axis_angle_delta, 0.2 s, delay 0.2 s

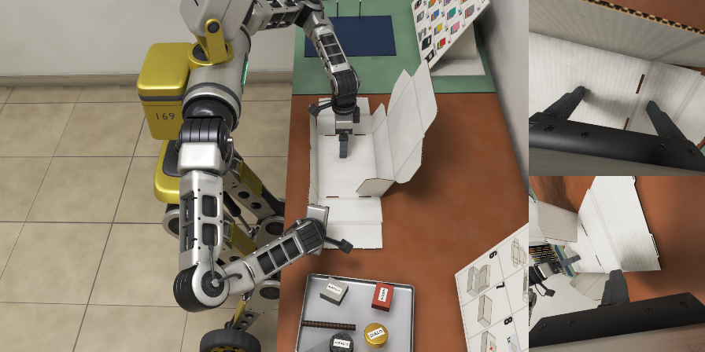R 286 -154 36, 16 73 -67, -15 -65 -74, 0. L 343 166 15, 0 0 -100, -2 100 0, 109. Base. Camera 298 -1066 1221, -11 67 -74, 99 8 -7

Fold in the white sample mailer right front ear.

right position: -3.9 1.0 -0.5; rotation: 0.03 0.01 -1.00 6.0
left position: 0.0 0.0 -1.0; rotation: 0.78 0.56 0.27 0.3; gripper: 11.0
base: 0.0 0.0 0.0
